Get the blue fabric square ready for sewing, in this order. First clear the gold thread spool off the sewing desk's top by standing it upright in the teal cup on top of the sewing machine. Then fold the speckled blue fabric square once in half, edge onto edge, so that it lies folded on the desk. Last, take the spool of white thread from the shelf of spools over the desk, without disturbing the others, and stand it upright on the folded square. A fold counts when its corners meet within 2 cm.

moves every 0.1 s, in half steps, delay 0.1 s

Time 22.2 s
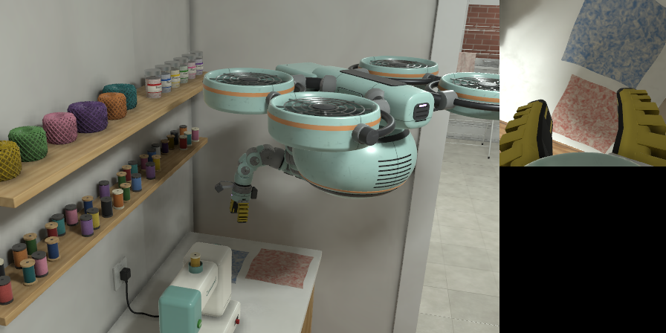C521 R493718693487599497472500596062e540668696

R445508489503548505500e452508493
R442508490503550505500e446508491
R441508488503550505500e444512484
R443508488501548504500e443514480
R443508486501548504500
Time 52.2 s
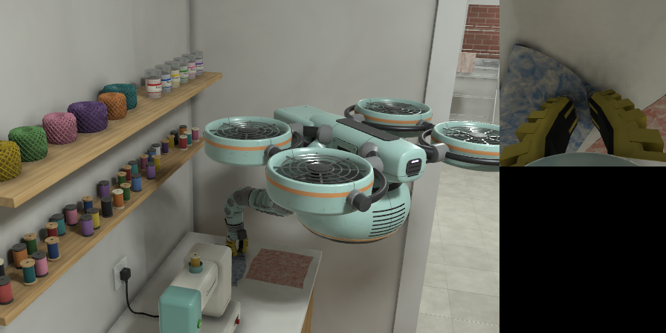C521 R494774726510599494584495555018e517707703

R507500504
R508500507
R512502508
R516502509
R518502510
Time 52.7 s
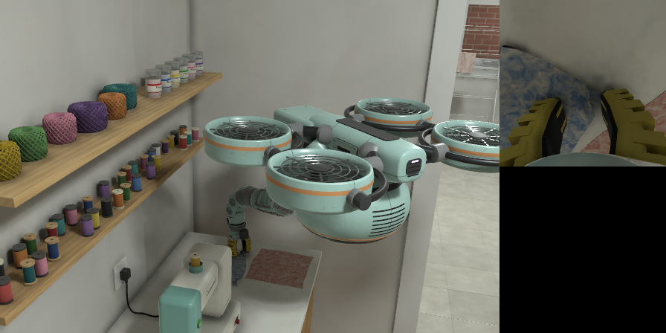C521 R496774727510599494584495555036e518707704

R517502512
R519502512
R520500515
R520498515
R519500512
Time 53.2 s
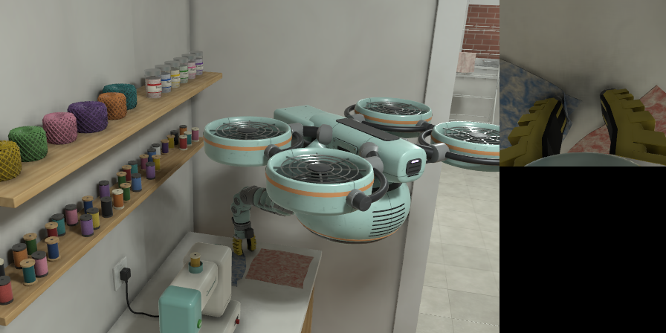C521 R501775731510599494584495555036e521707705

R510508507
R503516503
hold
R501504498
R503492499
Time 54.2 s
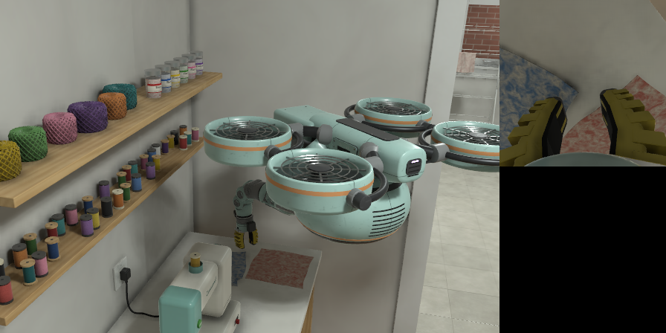C521 R502766731509599495584495554039e526704707

R470472455e499502491
R475478465498500499500
R487488481
hold
hold
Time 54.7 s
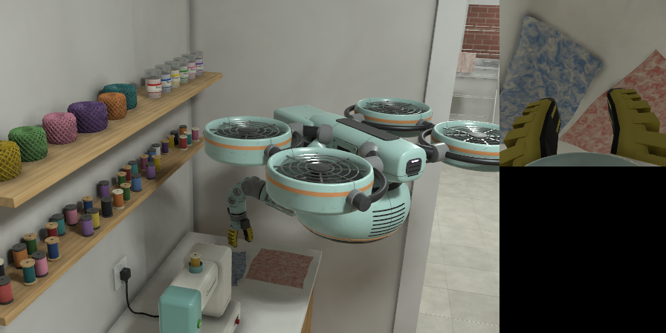C521 R497760722510599495584494555048e526703706

hold
R490502493499484502508
R481506486499470504500
R475508480497458503500
R476508476497452503500
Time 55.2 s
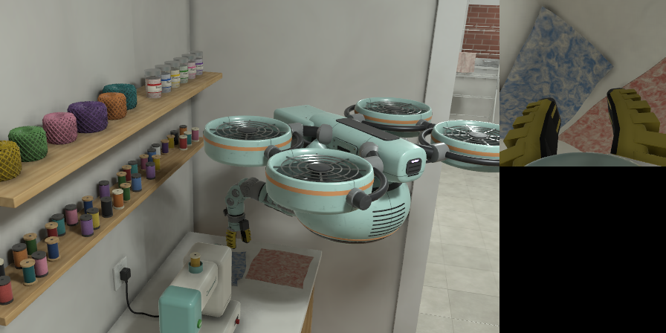C521 R494761720509599495575496566051e525704705

R477506472497448503500
R483506467499448504500
R486506464498448506500
R489508461496448505500
R494508458497450503500
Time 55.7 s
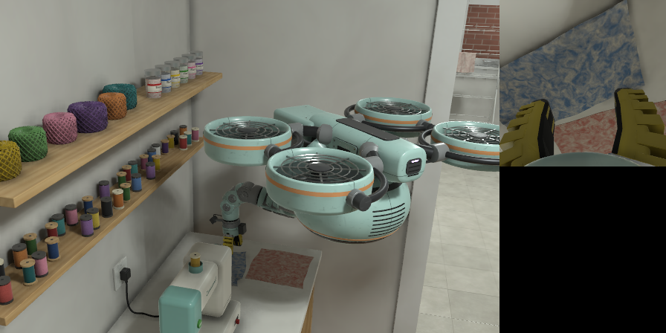C521 R489763712507600497535500593057e523706701

R497506455497450503500
R499504451496448505500
R502504448496448505500e514498490
R509504446497450503500
R510504442497450503500
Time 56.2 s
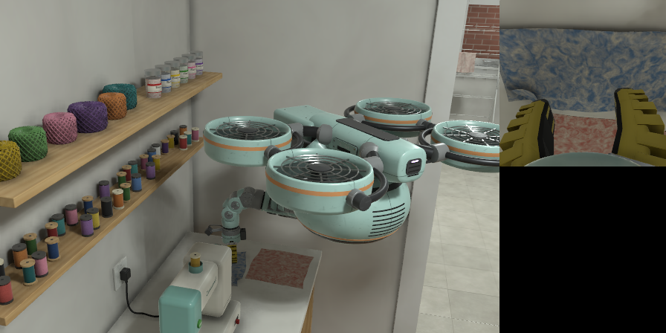C521 R489764699505600498488503599057e526707698

R512504441496450505500
R515504440497450503500
R516502449497460503500
R511500459497470503500
R509502478498484499500
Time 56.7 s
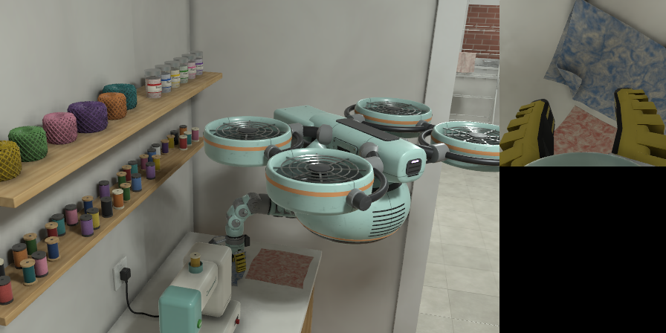C521 R492765684502600498448503585057e530707693

hold
R500498500500498500500
R499498502
hold
hold
hold
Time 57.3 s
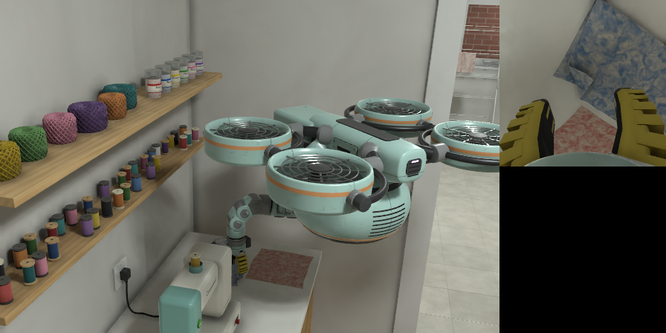C521 R493765682502600497444504583057e531707692

R493510496496500499483
R486522491493500496500
R487530489493500496500
R490532491497498497500
R495532496
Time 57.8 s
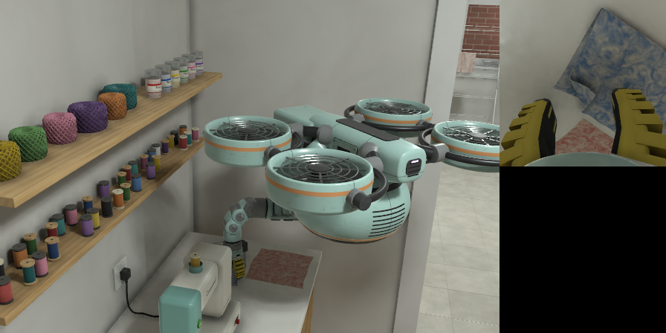C521 R491770681505600493444509582051e528710692

R498528499
R503516499
R506506495
R508500488
R512500483
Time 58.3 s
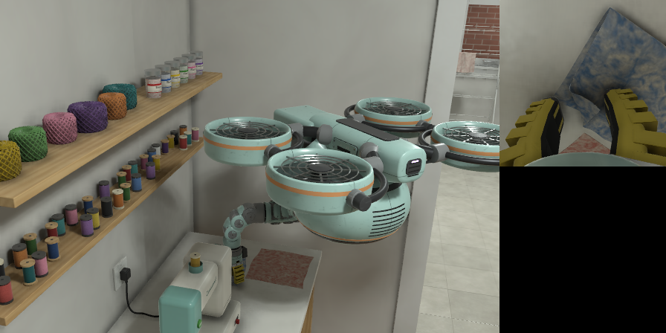C521 R491775679505600493443508582042e527713690

R515500478
R517500474
R519500473498500499500
R521500473e514500494
R519500473e513498493
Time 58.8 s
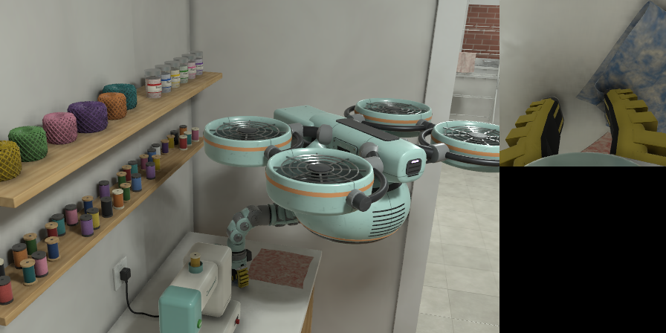C521 R495775673505600493443509582042e531714688

R517502474
R509506484
R504506495
R500494500
R500480500
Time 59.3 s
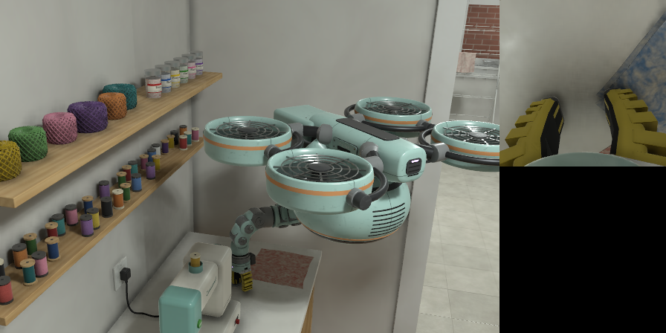C521 R498775669505600493443509582042e533714686

R499464502
R497456510
R492458527
R491464543
R488472544
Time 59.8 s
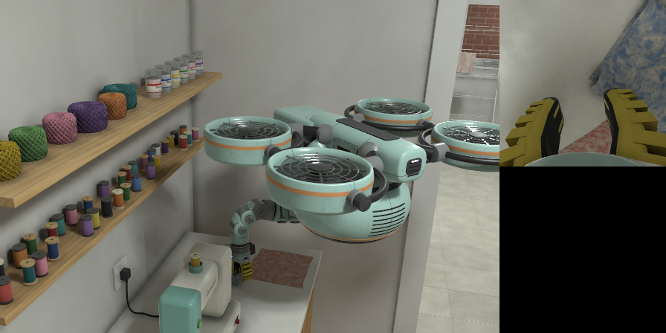C521 R497765672505600493443509582042e533710688

R491480535
R494488519
R499496508
hold
hold
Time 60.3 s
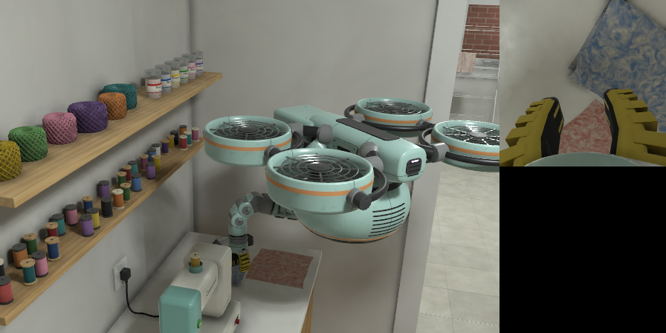C521 R496762679505600492443509582042e532707692

hold
R500496500e499492504
R500488500e499484504
R500478500e500476500
R500470500e501468498
R500462500e500460500
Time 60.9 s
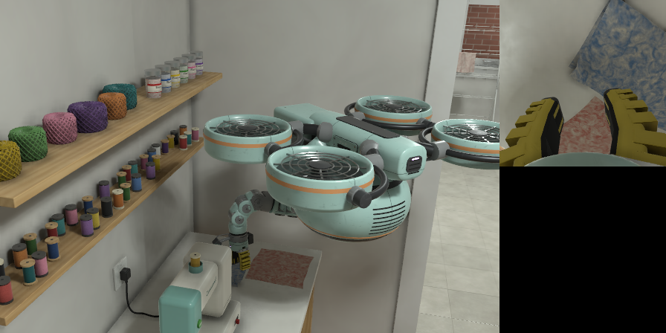C521 R496759679505600493443509582042e532704692

R500454500e500456500
R500446500e500452500
R500444500e499450502
R500452500e500454500
R500454500e500456500
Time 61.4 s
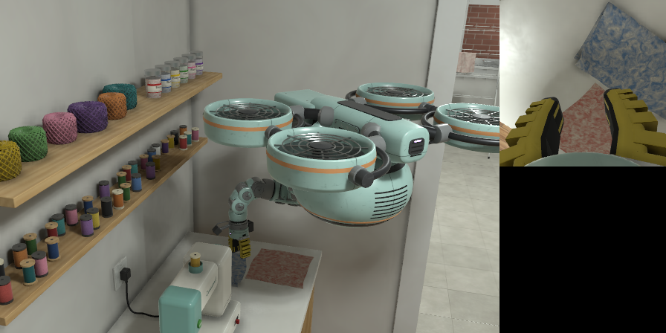C521 R496746679505600493443509582042e532692692

R498456499e500456500
R498456499e500456500
R500460500e500458500
R500458500e502458501
R500458500e500458500
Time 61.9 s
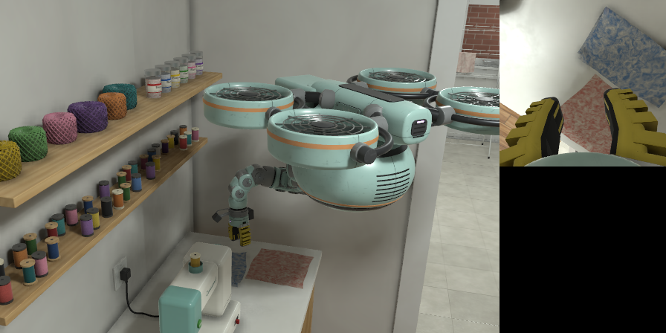C521 R496734679505600493443509582042e532681692

R500456500e500456500
R500456500e500456500
R500458500e500458500
R500462500e500460500
R500460500e500458500
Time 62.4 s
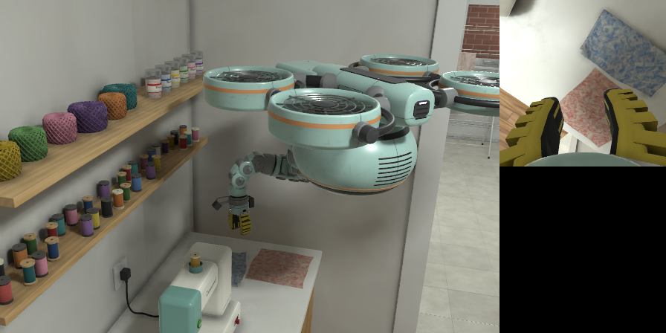C521 R496722679505600493443509582042e532669692

R500458500e500456500
R500458500e500456500
R500456500e500456500
R500454500e500456500
R500456500e500456500
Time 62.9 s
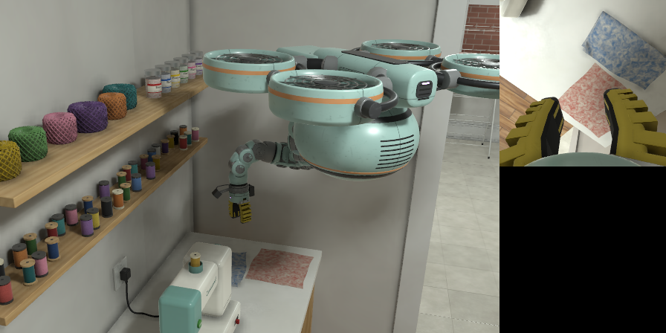C521 R496711679505600493443509582042e532657692

R500458500e500458500
R500460500e500458500
R500460500e500458500
R500462500e501458498
R500468500e501460498
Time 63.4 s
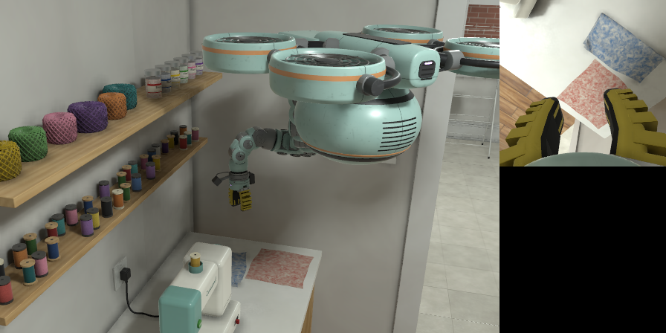C521 R496700679505600493443509582042e532646692

R500478500e501472498
R502488501e500486500
R503494499
hold
hold
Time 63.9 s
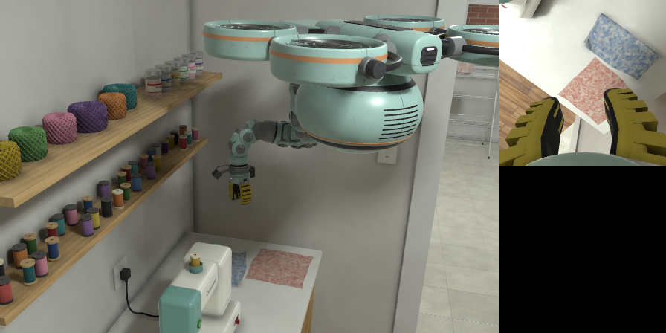C521 R496695679505600493443509582042e532640692

hold
R477486514499508510500
R454472527495516522500
R438460537493524529500
R430452541491528535500
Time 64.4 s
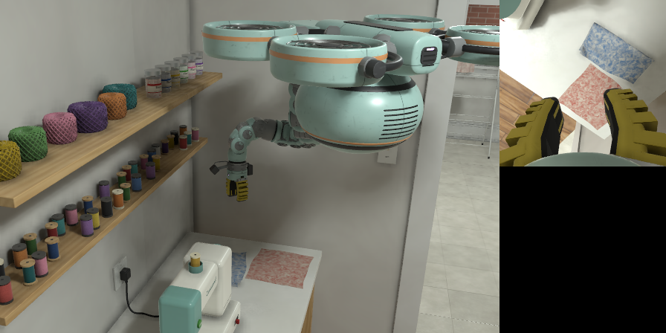C521 R491692681498600491447506585042e532639693

R428446542492530537500
R432442542494528534500
R435434540494528534500e496484520
R437424539493528536500e498482520
R450420532492526533500e501484517
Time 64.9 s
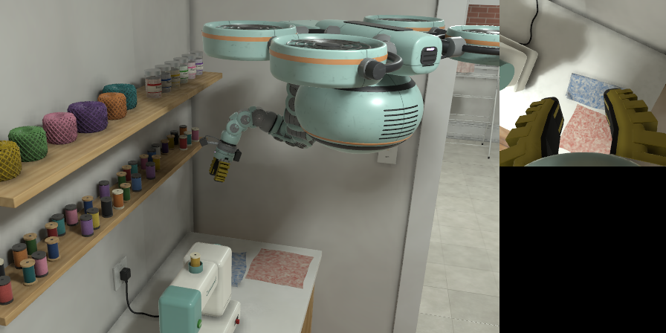C521 R473676692464593489470500596042e531636698

R461414525493522529500e497482516
R469410513496514518500e486462523
R473410500499510510500e476440530
R462436486501518515500e480454510
R450468474501530523500e480484485
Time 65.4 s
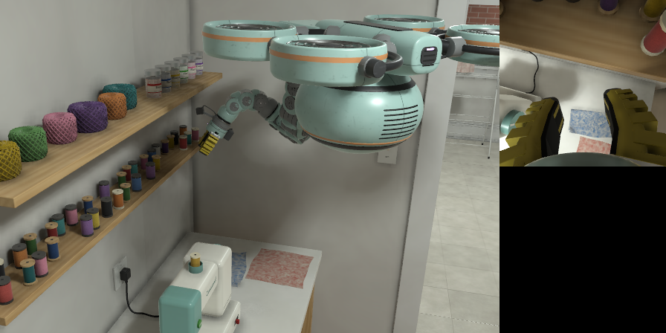C521 R462653698444582493488500599042e529627704

R438488464501536530500e475512465
R434492464500536532500e465530453
R443496467500530527500e466530454
R460498475500522521500
R479498487501512511500
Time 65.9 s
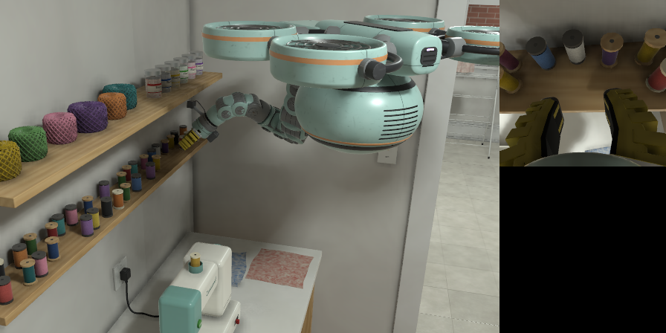C521 R447648690427567513517500599042e521629696

R494500494501504504500
hold
hold
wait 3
R502500501
hold
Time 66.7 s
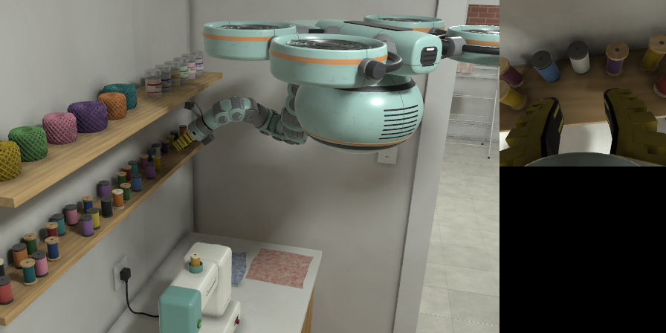C521 R444648688424563517522500597042e519630694

hold
hold
R475498505500500500486
R453496510
R441494513
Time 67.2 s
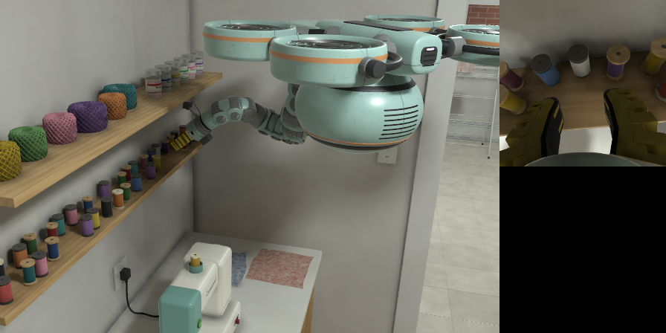C521 R441648689424563517522500597042e518630694

R444494512
R448496511
R457502510
R467506506
R475510505
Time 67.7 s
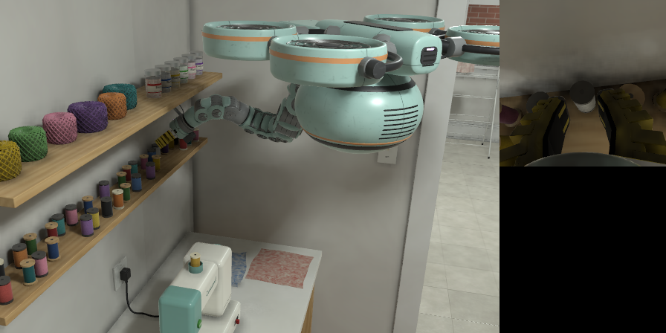C521 R427648692424563517522500598031e506628692

R481518507
R486520504
R493512502
hold
hold
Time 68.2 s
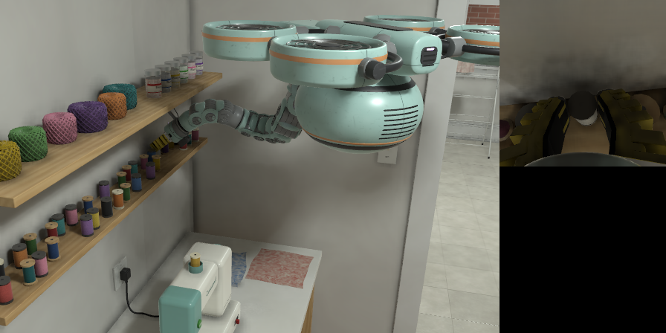C521 R424651693424563517522500597031e502630690

R500500500500500500469
hold
hold
hold
hold
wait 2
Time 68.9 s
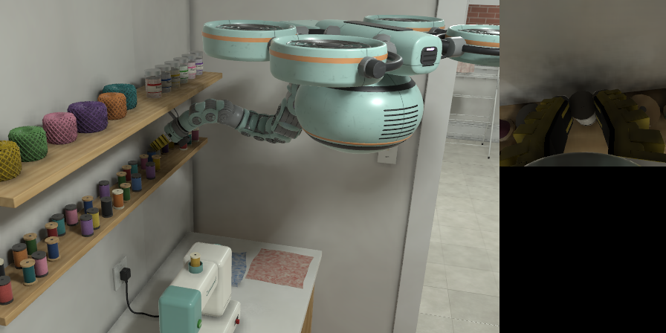C521 R424651693424563517522500597022e502630690

hold
hold
hold
R500502500500500500520
hold
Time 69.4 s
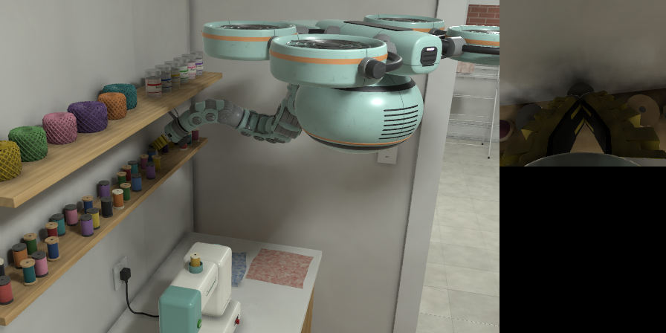C521 R424651693424563517522500597000e502630690

hold
hold
hold
hold
hold
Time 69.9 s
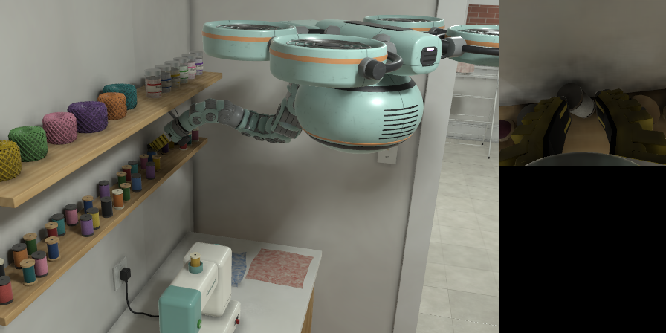C521 R424651693424563517522500598028e502630690

hold
R502502501
R506500502
R506498502
R506496502
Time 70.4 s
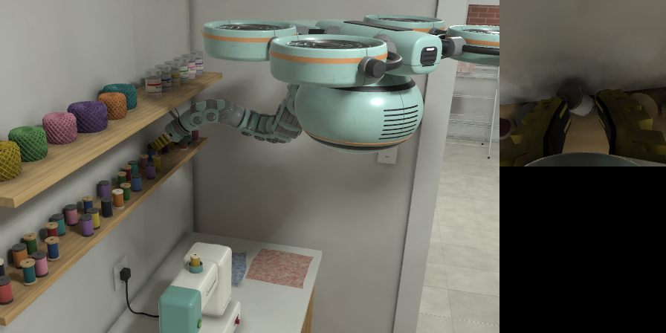C521 R424651693424563517522500597028e503630690

R504494499
R505494497
hold
R501500498
hold
hold
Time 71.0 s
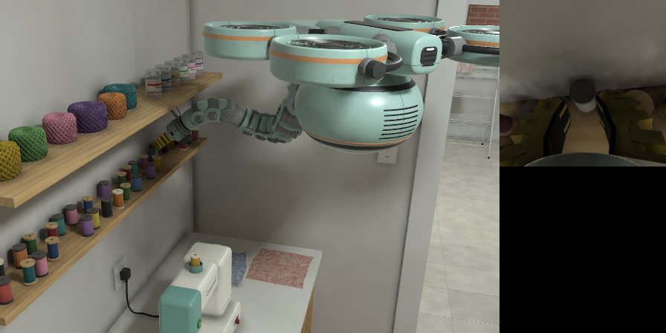C521 R425650693424563517522500597028e504630691

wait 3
R495504503
R492506504
R492508504
R493508502
R493508502
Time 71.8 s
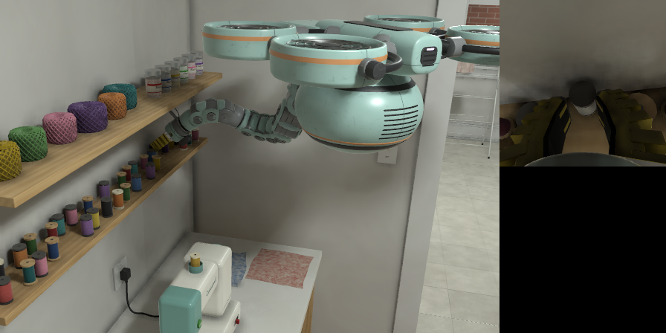C521 R424651693424563517522500598028e503630690

R491508501
R493508502
R494506500
R496506501
R496506501
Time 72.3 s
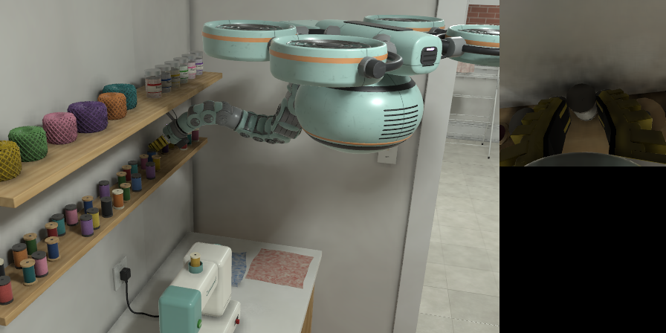C521 R422653694424563517522500598028e501631689

R497504501500500500505
hold
hold
hold
hold
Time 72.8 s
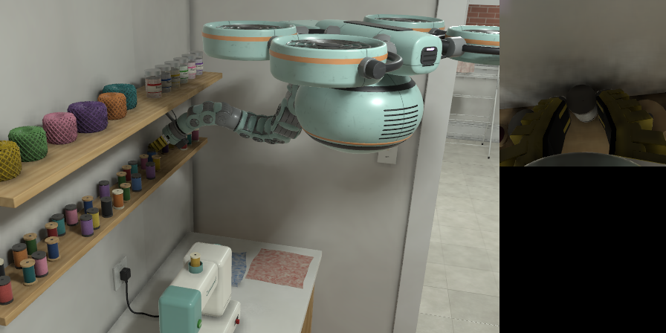C521 R422653694424563517522500598028e501631689

R497504501500500500507
hold
R500500500
hold
hold
